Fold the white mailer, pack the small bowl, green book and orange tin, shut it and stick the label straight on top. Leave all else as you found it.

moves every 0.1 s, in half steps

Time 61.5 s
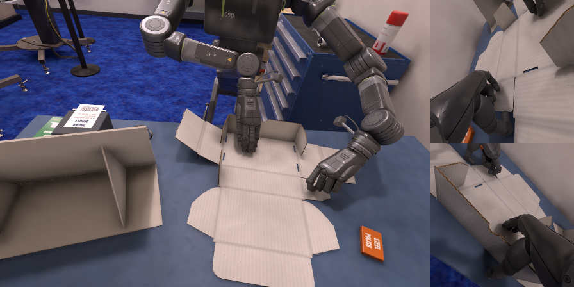C545 R536624386500600500511500401096t516492623i521605625m504606625r487607622l472604602e458567436 L583628338496597476593512534029t515484607i516423607m506456574r490460566l479461559e632575428

hold
Rm500473502 L492498501
L492494501
L492490501
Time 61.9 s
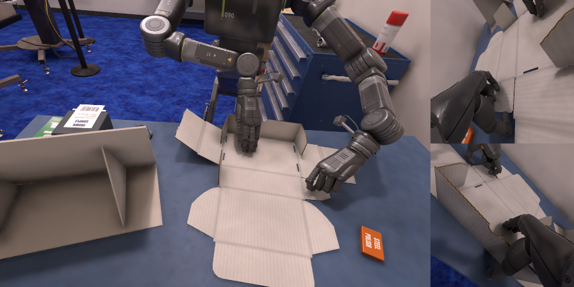C545 R537624386500600500511500401096t515492623i521605625m504606625r487607622l472604602e458567436 L583628338496597476593512534030t515485607i516423607m506456574r490460566l479461559e632575428

L492486501t502499499
L490480501
L488474502t503498499
L485470501
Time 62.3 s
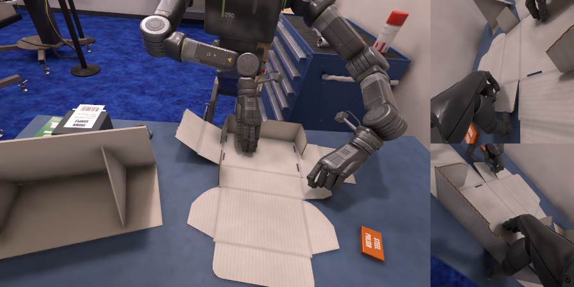C545 R537624386500600500511500401096t515492623i521605625m504606625r487607622l472604602e458567436 L582624338496597475593512534030t515485607i516423607m506456574r490460566l479461559e633574427

L482468502
Rm501474502 L476466504
L470466504t503497498
L466468506
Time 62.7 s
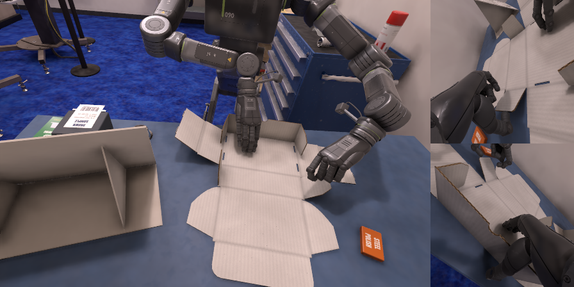C545 R536624387500600500511500401096t515492623i521605625m504606625r487607622l472604602e458567436 L579616339496597475593512534028t516483607i516423607m506456574r490460566l479461559e634572427

L460474506t503498499
L458480506
L453486506
L453492506
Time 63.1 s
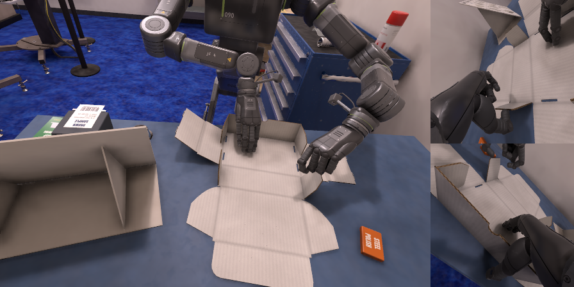C545 R536624387500600500511500401096t516492623i521605625m504606625r487607622l472604602e458567436 L571611340496597475593513534027t517481606i516423607m506456574r490460566l479461559e632570425

L453500506t502501500
L451506506
L452512508t501503501e487504492
L449522507
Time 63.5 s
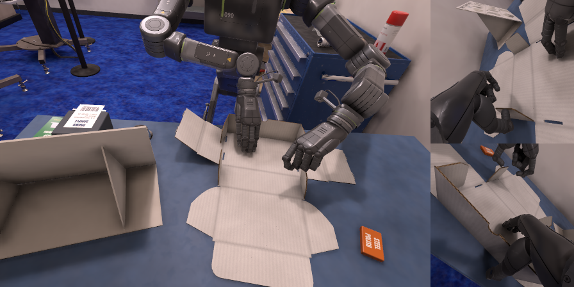C545 R536624387500600500511500401096t516492623i521605625m504606625r487607622l472604602e458567436 L561611341496597475593513534026t517481606i516423607m506456574r490460566l479461559e629571423

L448530508
L462528507t500505501
hold
Rm501475502 L498488501t499502500
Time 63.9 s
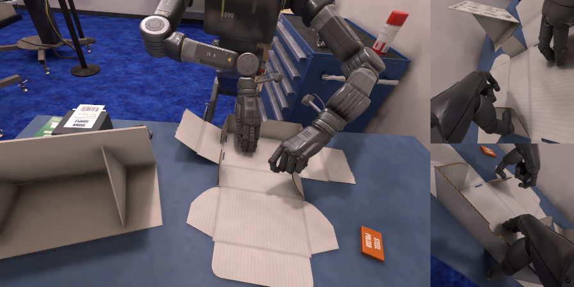C545 R536624386500600500511500401096t516492623i521605625m504606625r487607622l472604602e458567436 L555615342496597476593512534030t518485607i516423607m506456574r490460566l479461559e626573422

L506464498
L521448495t499500500
L540446494
L539462495t499499499
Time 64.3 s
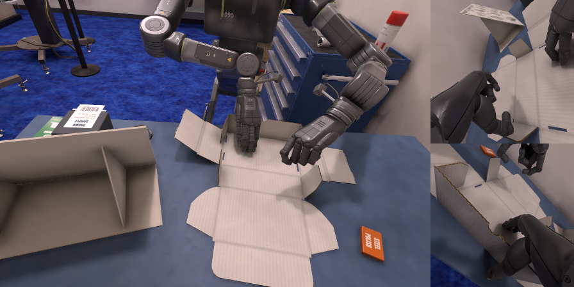C545 R536624386500600500511500401096t516492623i521605625m504606625r487607622l472604602e458567436 L560606342496597476593513534031t517485607i516423607m506456574r490460566l479461559e629569422

L518482498
Lt500499499
Rm500476503 Lt500499500
hold
hold
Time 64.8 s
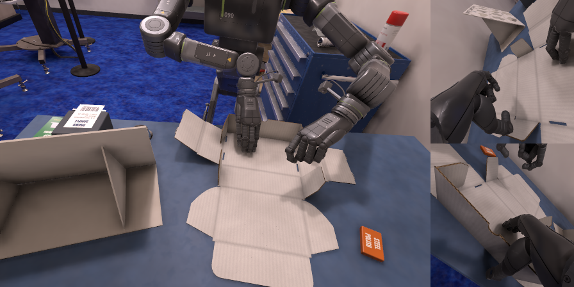C545 R536624386500600500511500401096t516492623i521605625m504606625r487607622l472604602e458567436 L563604341496597476593513534029t516483607i516423607m506456574r490460566l479461559e630568422

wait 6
Rm501476503
hold
hold
hold
Rm501477503
hold
hold
Rm500477503
hold
L517498505
L559496524
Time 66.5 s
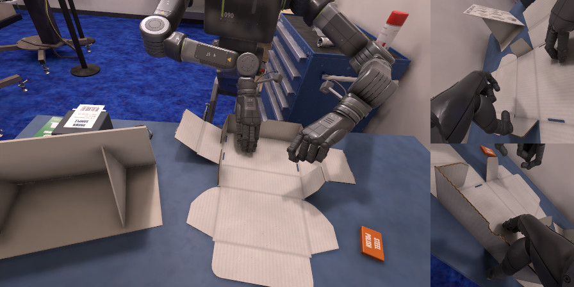C545 R536624387500600500511500401096t516492623i521605625m504606625r487607622l472604602e458567436 L564604342496597476593513534028t516483607i516423607m506456574r490460566l479461559e631568423

L597494542
L615492549
L612496548503502501500
L609508545505504502500e563466565
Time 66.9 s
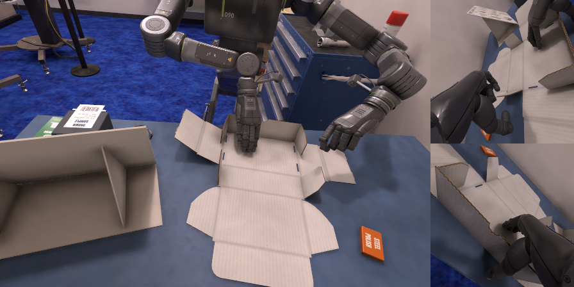C545 R536624387500600500511500401096t515492623i521605625m504606625r487607622l472604602e458567436 L586603351495597476593513534028t516483607i516423607m506456575r490460566l479461559e647564436

L609522540510504503500e551464556
L608542536514506504500e532484542
L588564529517508505500e510508524
L555590517514506504500e493526505
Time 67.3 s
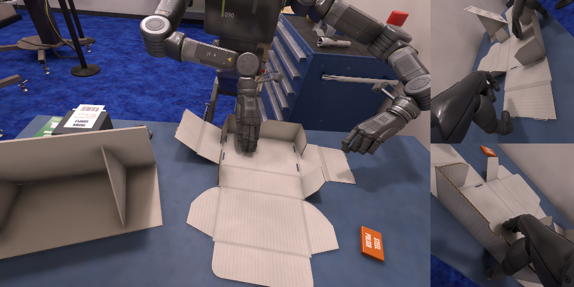C545 R536624387500600500511500401096t516492623i521605625m504607625r487607622l472604602e458567436 L609611360491598484594513531028t516483607i516423607m506456575r490460566l479461559e654560445

L524598509e486536496
L503580503e485532495
L492548501
L484522501500500500500
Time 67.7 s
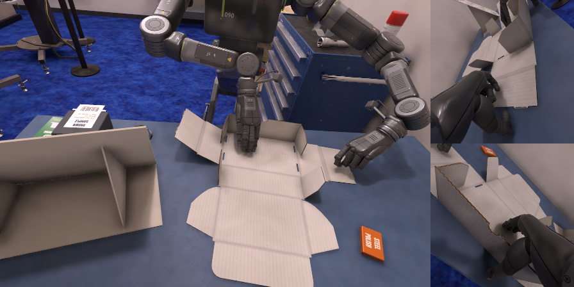C545 R536624387500600500511500401096t516492623i521605625m504606625r487607622l472604602e458567436 L611628361490599487594513530028t516483607i516423607m506456575r490460566l479461559e652566445

L479506501
R493536515 L479502501
Rt501500500 L483502500
Lt501500500
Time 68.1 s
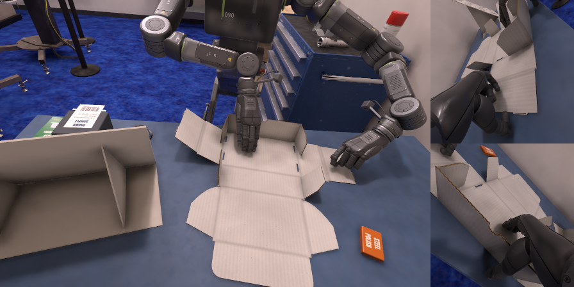C545 R536624387500600500511500401096t516492623i521605625m504607625r487607622l472604602e458567436 L609628362491599487594513530029t515484607i516423607m506456575r490460566l479461559e652567445

L489500500
Rm501477502 L491496499
L491494499
L491488499t503498499
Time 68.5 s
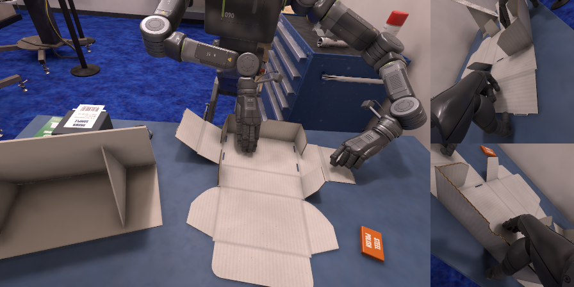C545 R536624387500600500511501401096t516492623i521605625m504607625r487607622l472604602e458567436 L608628362491599487595513530030t515485608i516423607m506456575r490460566l479461559e652566445

Rt499501500m501477503 L491482499
L489476500t503497498
L487472500
L484470501
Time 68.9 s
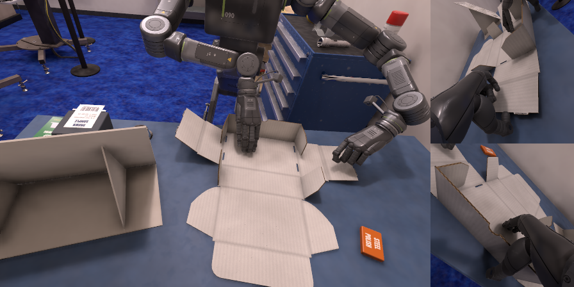C545 R536624387500600501511501401096t516492623i521605625m504607625r487607622l472604602e458567436 L608623361491599487595513530030t516485607i516423607m506456575r490460566l479461559e653565445

L480470503
Rt500499500 L475470502t503497498
Rt500499500 L479472501
Rt500501500 L497476499
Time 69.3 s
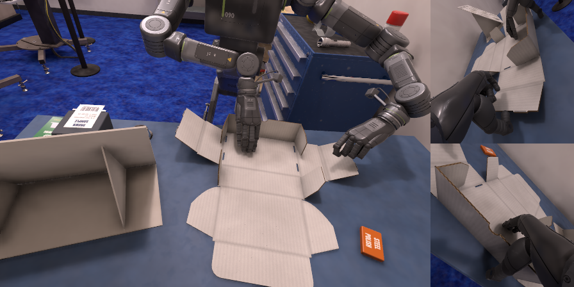C545 R536624387500600501511501401096t515491623i521605625m504607625r487607622l472604602e458567436 L606617362490599487595513530028t516483606i516423607m506456575r490460566l479461559e653562445

Rt500501500 L516496497
Rm501476503 L530542494
L530572494t499501500
L514560497t498502501
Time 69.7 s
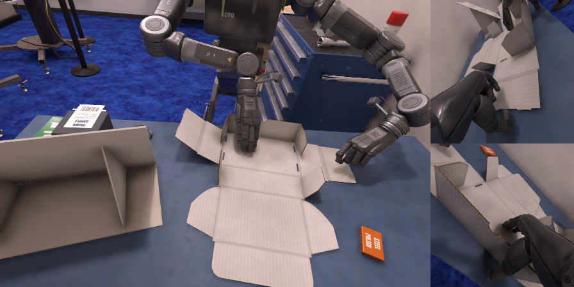C545 R536624387500600501511501401096t516492623i521605625m505607625r487607622l472604602e458567436 L611624361490599487594514530026t518481606i516423607m506456575r490460566l479461559e652565445

L499530498
L496510499
Lt499501500
hold
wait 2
